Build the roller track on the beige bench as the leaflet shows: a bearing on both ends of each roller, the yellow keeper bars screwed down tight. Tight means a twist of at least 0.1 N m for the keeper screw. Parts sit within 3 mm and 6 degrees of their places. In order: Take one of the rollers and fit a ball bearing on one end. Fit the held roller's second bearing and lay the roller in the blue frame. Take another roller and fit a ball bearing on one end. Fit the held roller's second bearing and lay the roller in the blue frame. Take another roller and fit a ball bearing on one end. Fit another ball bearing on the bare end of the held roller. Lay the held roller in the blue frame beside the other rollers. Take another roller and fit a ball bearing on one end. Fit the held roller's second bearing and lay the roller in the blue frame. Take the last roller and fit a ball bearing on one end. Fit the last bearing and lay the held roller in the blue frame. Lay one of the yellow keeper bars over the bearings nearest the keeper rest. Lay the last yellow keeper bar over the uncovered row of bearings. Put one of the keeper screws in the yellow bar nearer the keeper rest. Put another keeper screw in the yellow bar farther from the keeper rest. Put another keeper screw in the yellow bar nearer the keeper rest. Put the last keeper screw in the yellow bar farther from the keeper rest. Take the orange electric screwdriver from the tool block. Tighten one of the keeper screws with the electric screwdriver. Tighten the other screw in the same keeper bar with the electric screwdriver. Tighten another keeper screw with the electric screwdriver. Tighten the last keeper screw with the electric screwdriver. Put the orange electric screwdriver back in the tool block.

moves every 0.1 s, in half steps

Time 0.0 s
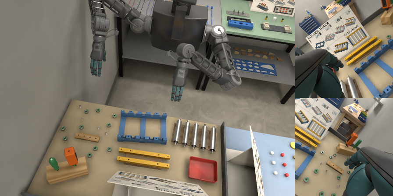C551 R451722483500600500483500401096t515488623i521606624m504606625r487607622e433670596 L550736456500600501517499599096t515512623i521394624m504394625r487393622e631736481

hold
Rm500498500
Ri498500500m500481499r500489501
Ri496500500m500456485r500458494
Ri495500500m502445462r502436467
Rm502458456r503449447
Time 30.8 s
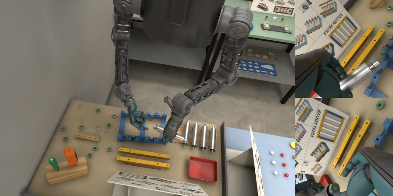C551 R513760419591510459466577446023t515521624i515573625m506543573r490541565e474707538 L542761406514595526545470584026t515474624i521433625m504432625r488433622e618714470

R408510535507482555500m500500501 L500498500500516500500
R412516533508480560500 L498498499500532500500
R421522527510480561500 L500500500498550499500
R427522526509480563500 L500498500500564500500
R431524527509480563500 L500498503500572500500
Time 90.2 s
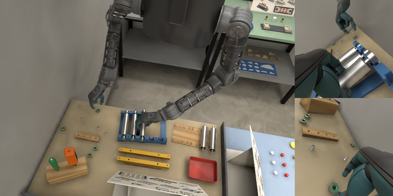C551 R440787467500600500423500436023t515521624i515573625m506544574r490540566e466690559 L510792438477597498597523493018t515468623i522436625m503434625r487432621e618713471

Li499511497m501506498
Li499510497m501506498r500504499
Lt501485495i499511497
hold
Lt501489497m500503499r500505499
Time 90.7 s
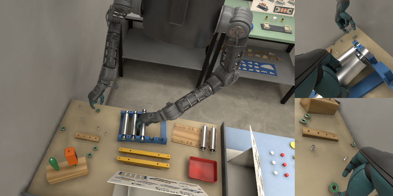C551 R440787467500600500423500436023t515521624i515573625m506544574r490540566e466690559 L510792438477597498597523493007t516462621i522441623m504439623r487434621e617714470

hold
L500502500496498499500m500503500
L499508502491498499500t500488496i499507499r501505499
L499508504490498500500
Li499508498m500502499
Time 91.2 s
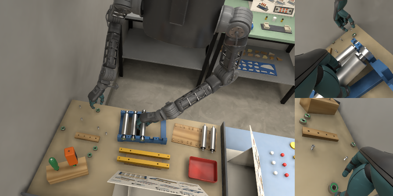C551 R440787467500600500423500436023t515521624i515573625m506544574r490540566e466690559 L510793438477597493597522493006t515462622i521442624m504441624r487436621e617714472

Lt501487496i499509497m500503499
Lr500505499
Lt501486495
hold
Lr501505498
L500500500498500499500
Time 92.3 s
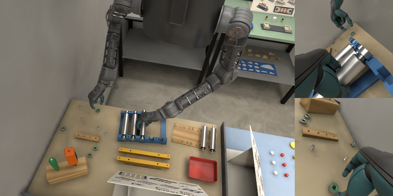C551 R440787467500600500423500436023t515521624i515573625m506544574r490540566e466690559 L510795438477597487597522491004t515462622i521443624m504443623r487437621e617713474

L500510500487500501500
L500510500489498502500
L500506500492498501500
hold
hold
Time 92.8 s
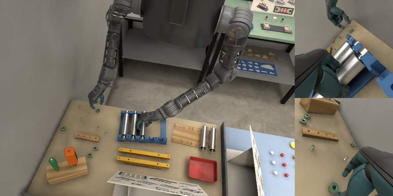C551 R440787467500600500423500436023t515521624i515573625m506544574r490540566e466690559 L510797438477595479597522490004t515462622i521443624m504443623r487437621e616713475

hold
Lt500491497i500506498r500504499
Lt500497499i500502499r500501500
Lt500501500i500499500m500499500r500499500
Lt500503500i500497500m500496500r500497500
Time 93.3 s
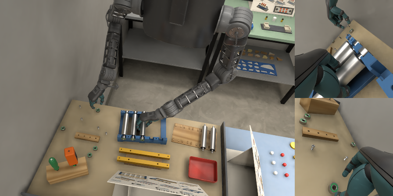C551 R440787467500600500423500436023t515521624i515573625m506544574r490540566e466690559 L510797438477595479597522490006t515463622i521441624m504443623r487436621e616713475

Lt500505500i500495500m500494500r500495500
Lt500514502i500488501m500488502r500492500
Lt500518502i500489501m500484502r500492500
L497502500t500520502m500482502r500492501
Lt500519502m500482502r500493501
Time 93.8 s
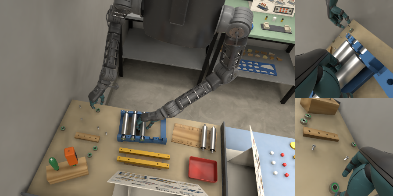C551 R441787467500600500423500436023t515521624i515573625m506544574r490540566e466690559 L511797438477595479597522491035t515481624i521429625m504433624r487426621e617713475

L490500500500502500500t500504501m500484502r500498501
L489498502t500496501r500502500
Lt500493500m499487502r500503500
Lr500503500
Lm499488502
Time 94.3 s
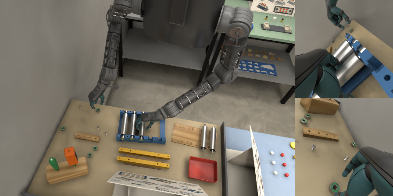C551 R441787467500600500423500436023t515521624i515573625m506544574r490540566e466690559 L511797438477595480597522490035t515479624i521428625m504428624r487425622e617713474

Lr501504499
L492494501m500488502e492500511
L493490500
L494484501r500504499
L497478500m500489502r500505499
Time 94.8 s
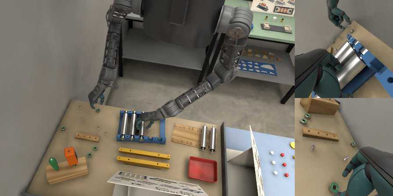C551 R440787467500600500423500436023t515521624i515573625m506544574r490540566e466690559 L511795438476595480597522490036t515478624i521428625m504427625r488425622e617713476

L500474500i500500501r500506499
L504476501
L507486500i500502500m500500501
Lm500508499
Li500504499m500510498r500498500
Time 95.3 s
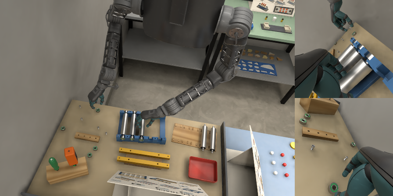C551 R440787467500600500423500436023t515521624i515573625m506544574r490540566e466690559 L511791438476595480597522490039t515478624i521425626m504422627r488431621e619712479

Li500505499
Lm500504499r500497501
L500500500t500498500i500504499m500501499r500503501
L499496502t500494499i500506499m500502499
L502480501t501489498i500508499m500503499r500504500
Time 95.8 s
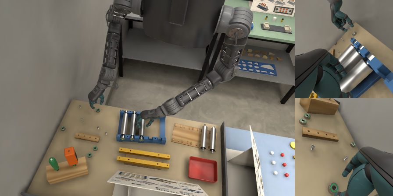C551 R440787467500600500423500436023t515521624i515573625m506544574r490540566e466690559 L511790438477595480597522490032t515475624i521427625m504428625r488431622e618712479

L504454501e516494512
L527438497502500497500t500505501i500499500m500500501r500496500e539490508
L561434490503502492500t499509502
L596450483505504486500
L617474481505504484500
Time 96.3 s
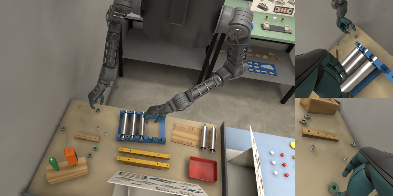C551 R440787467500600500423500436023t515521624i515573625m506544574r490540566e466690559 L522777436481596482598517489033t515477624i521428625m504428626r488428622e630709480

L624492479506504482500
L626500480507506480500e583460474
L625500477508506479500e577456472
L624500479508506479500e576452471
L624500479508506479500
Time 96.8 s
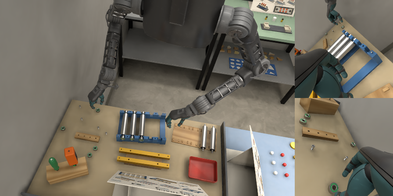C551 R440787467500600500423500436023t515521624i515573625m506544574r490540566e466690559 L558776431499599488599499484034t515478624i521428625m504428626r488428622e651698473

L626502480508506479500
L624502479508506479500
L624502479507506480500e561436467
L621504479506504482500
L617512481506504482500
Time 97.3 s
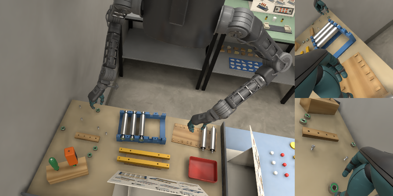C551 R440787467500600500423500436023t515521624i515573625m506544574r490540566e466690559 L590777425515599494597484480034t515478624i521428625m504428626r488428622e668682464

L595522485505504486500
L559534491503502492500
L525532496
L506518499501500498500
hold
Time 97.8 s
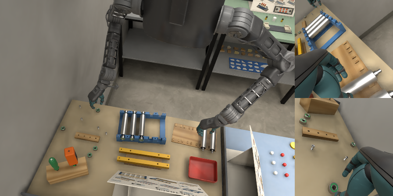C551 R440787467500600500423500436023t515521624i515573625m506544574r490540566e466690559 L601783423520598496595479478034t515478624i521428625m504428626r488428622e671678461

hold
hold
R500518497 L499522502t500503500i500498500m500498500r500498500
R498536496 L499544502
R500544497 L497556500499500502500
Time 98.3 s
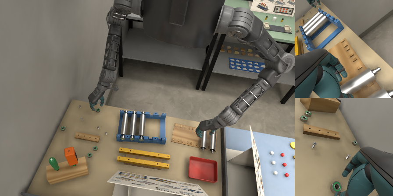C551 R440792466500600500423500436023t515521624i515573625m506544574r490540566e467692558 L601788424520598496595479478038t515480624i521426625m504426626r488426622e669681462

R500538497 L498552499
R501532498 L498540499
R500522500 L498528499
R499512502 L500514500498500499500
R500504500
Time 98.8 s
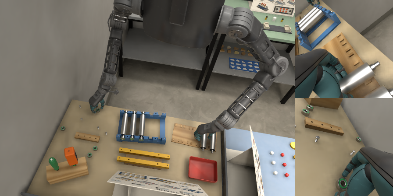C551 R440798466500600500423500436023t515521624i515573625m506544574r490540566e470695555 L600796424520598495595479478039t515481624i521426625m504426626r488426622e664686462

hold
hold
Rt501505500i500496500 Lt500494500i500504501m500506500r500506500
Li500504500
Ri500495500 Lt500494500i500505500m500506500r500506499
Rt500504500i500495500 Lt500495500i500506500m500506500r500506499
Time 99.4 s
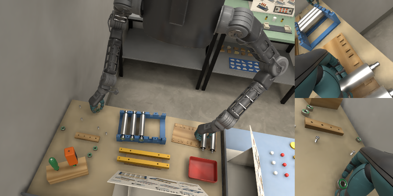C551 R440798466500600500423500436017t515525624i515570625m506544574r490540566e470695555 L600796424520598495595479478030t515476625i521430625m504431626r488431622e665686462

Ri500495500 Lt500501500m500501499r500501500
Rt500503500i500495500 Lt500499500i500501500m500502499
Rt500504500i500495500 Lt501489497i500504498m500503498r500501500
Ri500494500 Lt502480494i500508497m500506498r500503499
Rt500502500i500496499 Lt502475492i499512496m501508497r500504499
